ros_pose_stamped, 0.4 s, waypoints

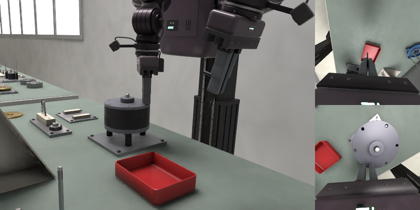R 376 128 136, -1 1 -100, -53 -85 0, 9. L 460 428 222, 4 -26 -97, 99 14 0, 5. Base. Camera 854 725 293, -64 -74 -22, -76 65 4
right_pose: {position: {x: 0.3760, y: 0.1275, z: 0.1361}, orientation: {x: -0.961, y: 0.277, z: 0.007, w: 0.001}}
right_gripper: {position: 0.0090}
left_pose: {position: {x: 0.4595, y: 0.4281, z: 0.2223}, orientation: {x: 0.649, y: 0.750, z: -0.086, w: 0.098}}
left_gripper: {position: 0.0046}
base: {forward: 0.0000, left: 0.0000, turn_left: 0.000}

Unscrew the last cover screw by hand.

right_pose: {position: {x: 0.3755, y: 0.1274, z: 0.1364}, orientation: {x: -0.959, y: 0.284, z: 0.002, w: 0.000}}
right_gripper: {position: 0.0240}
left_pose: {position: {x: 0.4592, y: 0.4277, z: 0.2221}, orientation: {x: 0.650, y: 0.749, z: -0.085, w: 0.097}}
left_gripper: {position: 0.0000}
base: {forward: 0.0002, left: 0.0002, turn_left: 0.000}
